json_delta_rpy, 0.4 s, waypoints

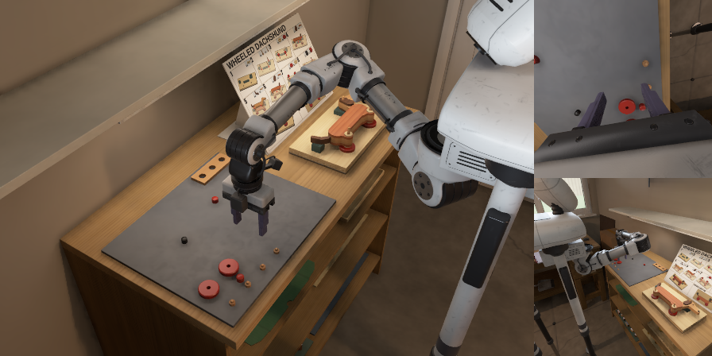R 602 198 94, 0 -1 -100, -100 1 0, 62. Base. Camera 88 900 956, 42 -64 -64, -84 -54 -1

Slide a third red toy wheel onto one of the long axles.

{"arm": {"position": {"x": 8.5, "y": 151.9, "z": -30.3}, "rotation": {"roll": 0.3, "pitch": -0.2, "yaw": 0.1}}}
